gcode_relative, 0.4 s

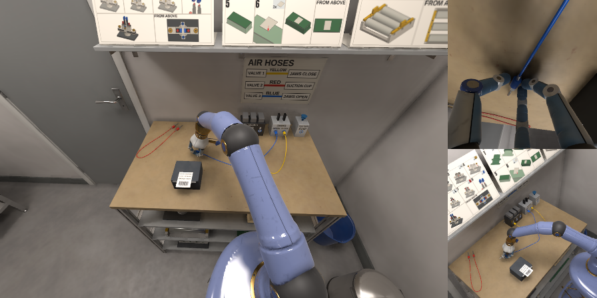R 623 325 16, 10 27 -96, -88 47 4, 15, tips 0 -31 146, 6 3 146, -8 4 147. Base. Camera 19 154 695, 68 3 -73, 4 -100 0

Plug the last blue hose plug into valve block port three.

G91 G1 X0.0 Y0.0 Z0.0 A0.0 B0.0 C0.0 S0.0
M100 (thumb) 0.0 5.2 -0.2
M100 (index) -1.1 -0.1 -0.1
M100 (middle) 1.0 0.0 0.0
